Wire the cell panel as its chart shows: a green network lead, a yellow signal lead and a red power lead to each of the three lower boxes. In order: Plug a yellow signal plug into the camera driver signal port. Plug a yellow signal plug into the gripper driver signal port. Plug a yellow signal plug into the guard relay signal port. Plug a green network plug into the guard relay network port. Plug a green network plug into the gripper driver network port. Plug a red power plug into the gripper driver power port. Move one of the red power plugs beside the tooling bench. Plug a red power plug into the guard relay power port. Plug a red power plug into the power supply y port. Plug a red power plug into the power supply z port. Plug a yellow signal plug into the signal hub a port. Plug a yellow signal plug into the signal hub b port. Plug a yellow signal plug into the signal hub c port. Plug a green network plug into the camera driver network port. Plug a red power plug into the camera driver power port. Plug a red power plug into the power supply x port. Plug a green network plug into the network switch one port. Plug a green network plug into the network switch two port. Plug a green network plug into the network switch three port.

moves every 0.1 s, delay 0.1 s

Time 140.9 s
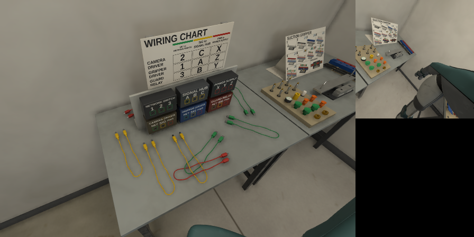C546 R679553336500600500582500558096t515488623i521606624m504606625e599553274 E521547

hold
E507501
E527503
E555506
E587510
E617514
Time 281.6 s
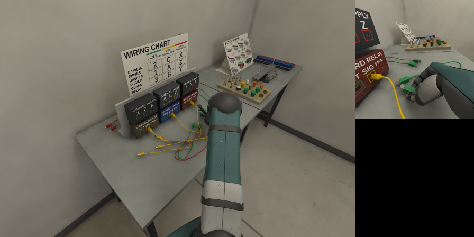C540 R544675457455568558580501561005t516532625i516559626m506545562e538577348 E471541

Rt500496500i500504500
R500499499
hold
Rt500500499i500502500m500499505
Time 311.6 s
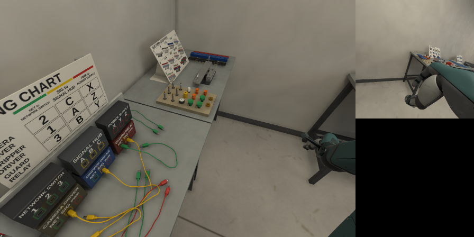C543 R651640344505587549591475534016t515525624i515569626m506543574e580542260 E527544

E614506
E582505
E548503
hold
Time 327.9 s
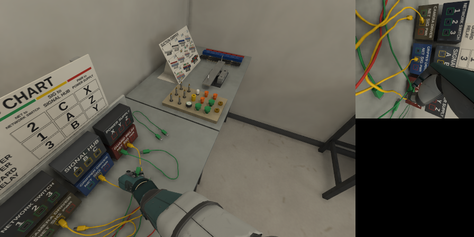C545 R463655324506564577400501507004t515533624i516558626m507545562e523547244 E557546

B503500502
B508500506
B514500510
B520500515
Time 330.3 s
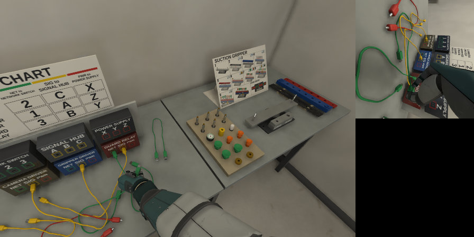C545 R463655323506564577400501507004t516533624i516558626m507545562e520547242 E557546

B572504551
B570504549
B568503546
B564503543
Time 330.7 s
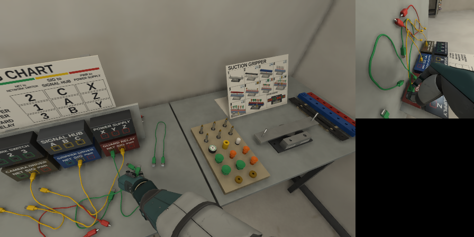C545 R463655323506564577400501507004t516533624i516558626m507545562e520547242 E557546

B561503543
B556503540
R499500500t501518494 B552502536
B547502532
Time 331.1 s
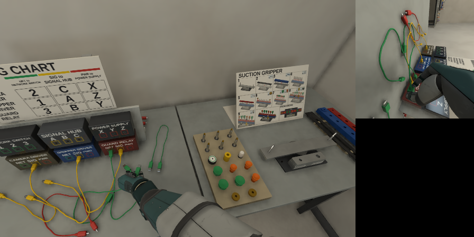C545 R463655323506564577400501507004t516533624i516558626m507545562e521547242 E557546

R500500500 B543502530
B538501526
B532501521
B526501518
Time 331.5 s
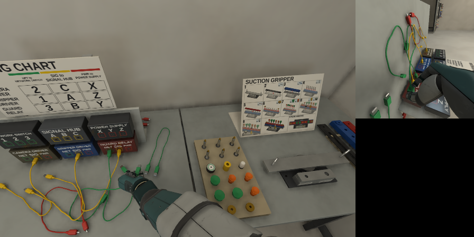C545 R463655323506564577400501507004t516533624i516558626m507545562e521547243 E557546

R500500500 B520501514
B515501509
B509501505
B504501505
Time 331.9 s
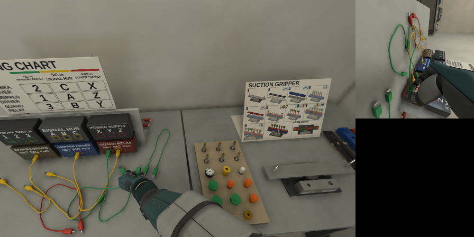C545 R463655324506564577400501507004t516533624i516558626m507545562e522547244 E557546

B500501515
B499501533
R499500499 B499501552
R499500498 B500501563
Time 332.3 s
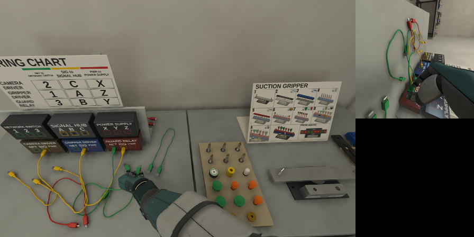C545 R463655324506564577400501507004t516533624i516558626m507545562e524547244 E557546

R499499499 B500501566
B500501560
B500501549
B500501533
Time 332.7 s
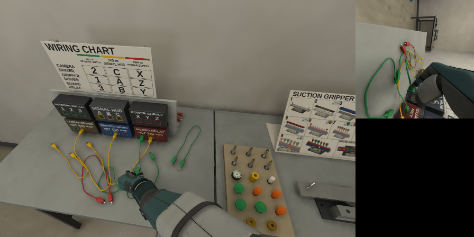C545 R463655323506564577400501507004t516533624i516557626m507545562e524547244 E557546

R501500500t501521493i504479491
R502500500
hold
R500500500t501519493i503481492
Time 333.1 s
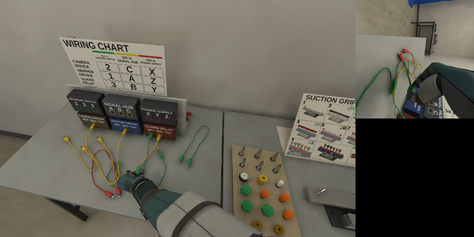C545 R463655323506564577400501507004t515533624i516557626m507545562e523547244 E557546

hold
hold
B500500500
E503495
E509485
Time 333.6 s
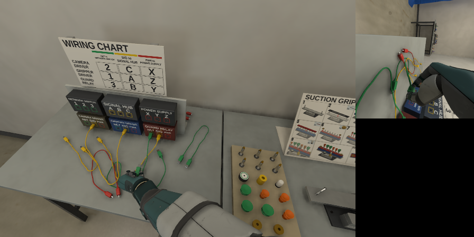C545 R463655324506564577400501507004t515533624i516558626m507545563e523547244 E557546

E513479
E511483
hold
hold
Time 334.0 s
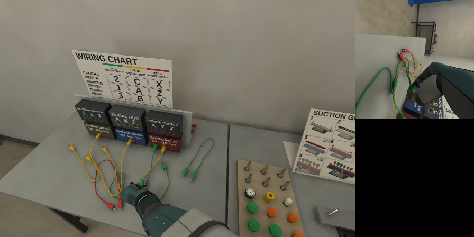C541 R467656325510564576401501511004t515533624i516558626m507545563e523548242 E560542

hold
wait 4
R501500500 B500500501
R502500501 B500500502
B500500504
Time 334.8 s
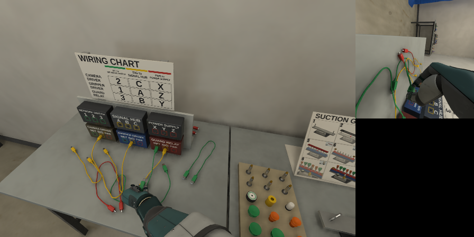C541 R468657325510564576401502512004t515533624i516558626m507545563e524549242 E560541

R502500501500501500500 B500500506
R503499501 B500500508
R504499502 B500500509
R506500503500501500500 B500500510
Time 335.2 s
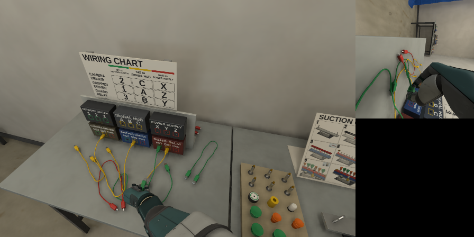C541 R469656325511564576401501513004t515533624i516558626m507545563e524548242 E560541

R507500504500502500500 B500500512
R509500505500502500500 B500500513
R510500505500502500500 B500500514
R511500505500503500500 B500500515
